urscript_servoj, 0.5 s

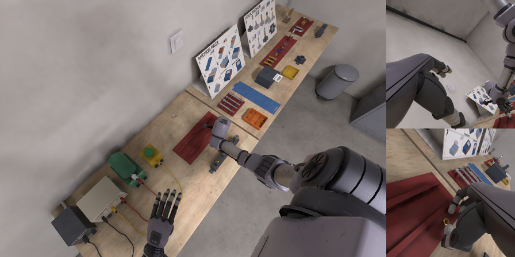R joints 0 17 58 -24 -49 88, 376 -523 815, 0 0 -100, 31 -95 0, 12, tips 16 27 108, 22 64 110, 5 44 74, -11 40 66, -27 37 60. L joints -28 -9 116 94 -75 -95, 275 -42 1079, 31 -85 -43, -15 40 -91, 96, tips 15 12 123, 26 -105 124, 5 -106 125, -16 -106 122, -40 -102 103. Torso joints 661. Base. Head -52 63. Camera 199 -49 1754, 28 -36 -89, -78 -62 0
servoj([0.0024, 0.2994, 1.0067, -0.4214, -0.8592, 1.5427]) # right
rq_move(223) # right
set_thumb([0.016, 0.027, 0.108]) # right
set_index([0.022, 0.064, 0.110]) # right
set_middle([0.005, 0.044, 0.074]) # right
set_ring([-0.011, 0.040, 0.066]) # right
set_little([-0.027, 0.037, 0.060]) # right
servoj([-0.4903, -0.1654, 2.0319, 1.6489, -1.3047, -1.6641]) # left
rq_move(0) # left
set_thumb([0.015, 0.012, 0.123]) # left
set_index([0.026, -0.105, 0.124]) # left
set_middle([0.005, -0.106, 0.125]) # left
set_ring([-0.016, -0.106, 0.122]) # left
set_little([-0.040, -0.102, 0.103]) # left
set_torso([0.661])
set_base([0.000, 0.000, 0.0000])
set_head([-0.9002, 1.0988])

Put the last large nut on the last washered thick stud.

servoj([0.0250, 0.2904, 0.9427, -0.4483, -0.8205, 1.5659]) # right
rq_move(229) # right
set_thumb([0.016, 0.029, 0.109]) # right
set_index([0.022, 0.063, 0.110]) # right
set_middle([0.005, 0.044, 0.075]) # right
set_little([-0.027, 0.037, 0.059]) # right
set_base([0.000, 0.000, -0.0001])
